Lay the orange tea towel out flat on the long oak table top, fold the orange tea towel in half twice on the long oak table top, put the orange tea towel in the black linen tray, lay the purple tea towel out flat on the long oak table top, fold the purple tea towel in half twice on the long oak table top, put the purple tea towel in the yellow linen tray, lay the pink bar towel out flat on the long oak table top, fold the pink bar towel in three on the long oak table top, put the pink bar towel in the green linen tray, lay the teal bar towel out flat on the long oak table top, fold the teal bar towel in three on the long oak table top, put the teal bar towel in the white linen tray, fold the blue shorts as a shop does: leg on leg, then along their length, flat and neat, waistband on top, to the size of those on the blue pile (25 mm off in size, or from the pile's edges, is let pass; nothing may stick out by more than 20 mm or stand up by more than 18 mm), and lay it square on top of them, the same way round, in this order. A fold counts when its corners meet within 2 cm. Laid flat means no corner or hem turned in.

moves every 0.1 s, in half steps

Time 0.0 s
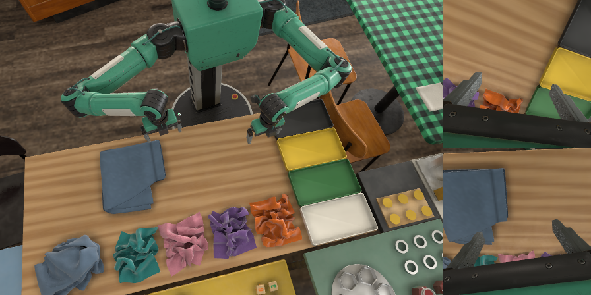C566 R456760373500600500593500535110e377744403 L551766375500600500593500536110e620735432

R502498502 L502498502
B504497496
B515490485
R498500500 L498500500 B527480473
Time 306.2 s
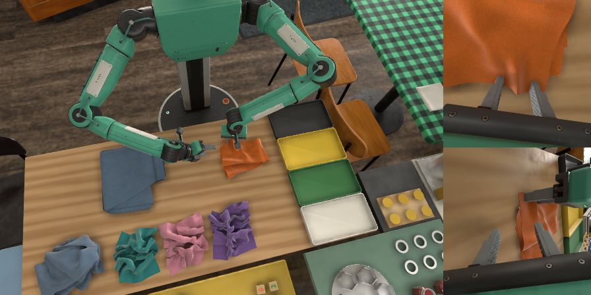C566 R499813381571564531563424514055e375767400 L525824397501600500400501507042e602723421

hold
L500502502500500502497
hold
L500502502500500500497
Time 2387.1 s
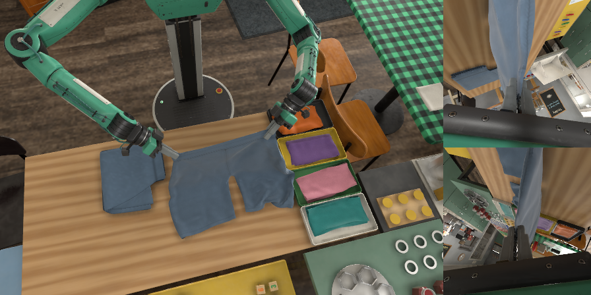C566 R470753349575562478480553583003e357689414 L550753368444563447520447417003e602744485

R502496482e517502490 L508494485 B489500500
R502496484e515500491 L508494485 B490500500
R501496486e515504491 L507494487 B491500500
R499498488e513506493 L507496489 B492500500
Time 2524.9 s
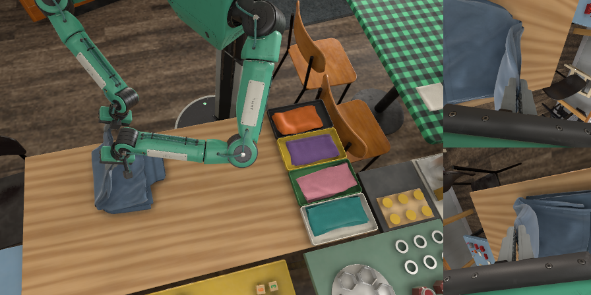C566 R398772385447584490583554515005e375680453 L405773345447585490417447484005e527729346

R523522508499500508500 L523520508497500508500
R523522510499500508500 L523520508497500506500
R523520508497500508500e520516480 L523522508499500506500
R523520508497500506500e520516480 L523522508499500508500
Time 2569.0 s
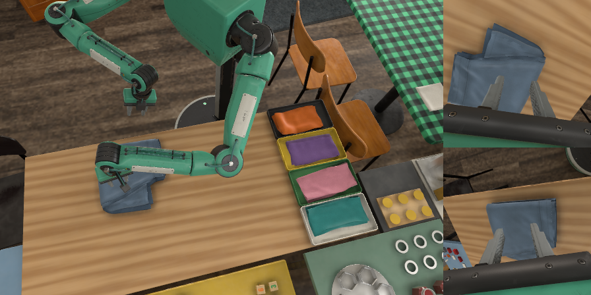C566 R426760397467594492591534522044e372702458 L416770331487599494409486461042e513737340

R523494512497500506540e510476483 L552478527495508512540
R531492515497500508540e514460475 L565474533494510516540
R529492515499500508523e514464475 L563472530496510516530
R525494514499500508500e518466476 L561474530496510516500e575506489
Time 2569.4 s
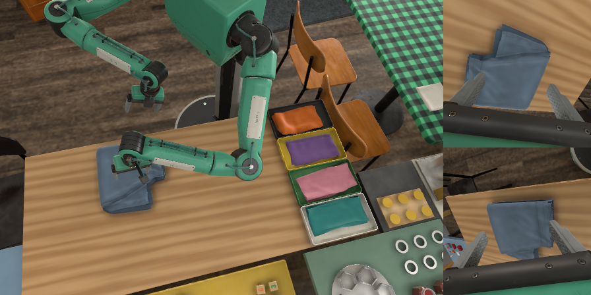C566 R432760400461592491589540521099e375696453 L429765337475597492409474468100e529739337

R523494512499500506500e521460474 L557472530497508514500e577496494
R525492513497500506500e520468476 L557470532495508514500
R526496517497500506500e520486478 L559476534495510514500
R525492514497500508500e522476476 L561474532494510516500
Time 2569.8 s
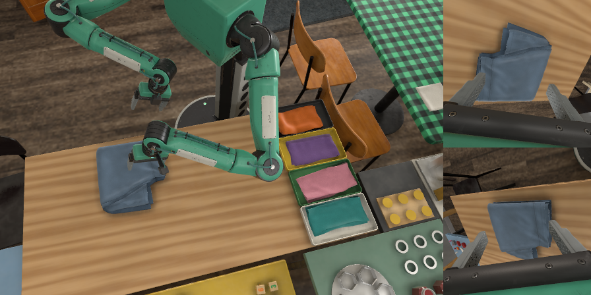C566 R437758402457589489587545521099e379689448 L442759343464593490410463475100e546738336

R523492512499500508500e525462474 L555476530497510514500
R515496508e518472484 L534486519499506508500
L511494507
R496500504
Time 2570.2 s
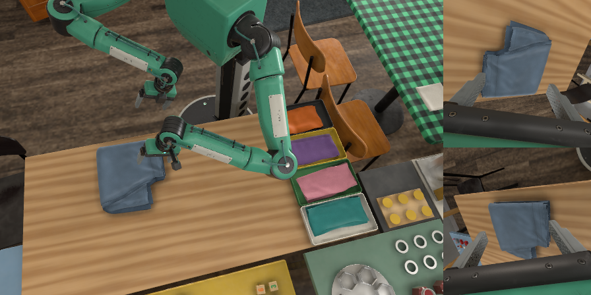C566 R440758403454588489586547521099e383684444 L448757346459591490412458479100e557737337

hold
hold
hold
L504498504
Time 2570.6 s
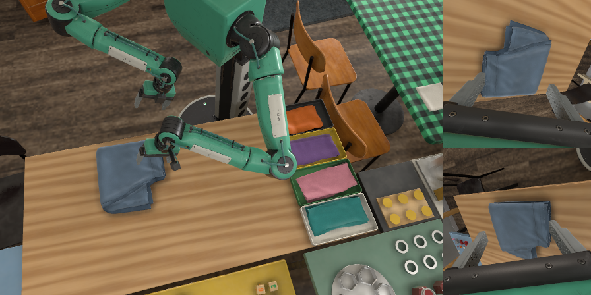C566 R440758403454588489586547521099e383684444 L448757346459591491412458478100e557736337

R502498504 L504498504
hold
hold
hold
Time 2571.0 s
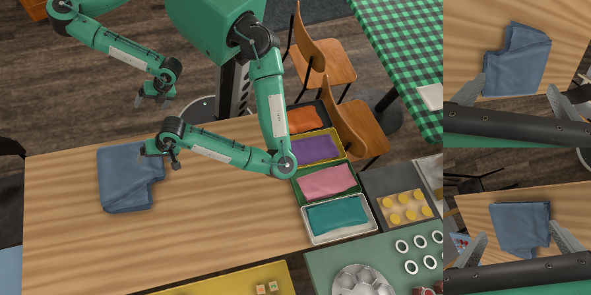C566 R440758403454588489586547521099e383684444 L448757346459591491412458478100e558736337

hold
hold
hold
hold
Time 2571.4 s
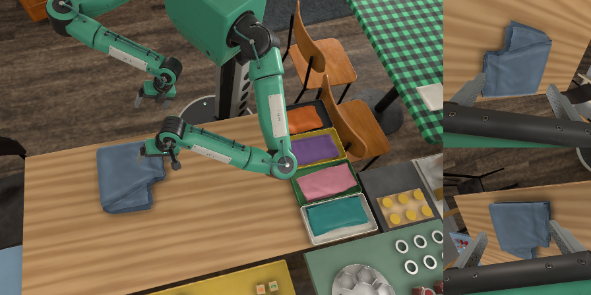C566 R440758403454588489586547521099e383684444 L448757346459591491412458478100e558736337

done
